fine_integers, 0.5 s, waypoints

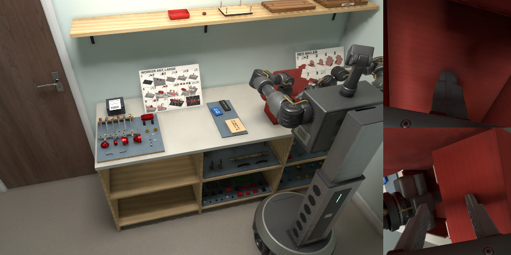R 485 -123 931, 32 60 -74, -3 -77 -64, 49. L 495 -25 816, 0 -14 -99, 100 -4 1, 0. Base. Camera -801 983 2037, 72 -20 -66, -27 -96 0
48523,-12254,93120,-24263,1822,-3848,4948,49508,-2550,81597,21963,20999,-1435,0,0,0,0

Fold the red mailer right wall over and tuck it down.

48678,-12181,92681,-24000,1856,-3842,3353,49522,-2426,80683,21986,21040,-1463,12,-3,0,-4
